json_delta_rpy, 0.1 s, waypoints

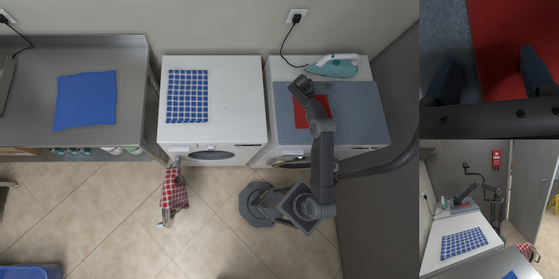R 328 -497 891, -45 -44 -78, -70 71 1, 70. Camera 339 299 1957, 19 -20 -96, -71 -70 0

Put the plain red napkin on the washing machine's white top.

{"arm": {"position": {"x": -1.9, "y": 2.0, "z": -3.0}, "rotation": {"roll": -0.1, "pitch": -0.3, "yaw": 0.0}, "grip": 0.53}}
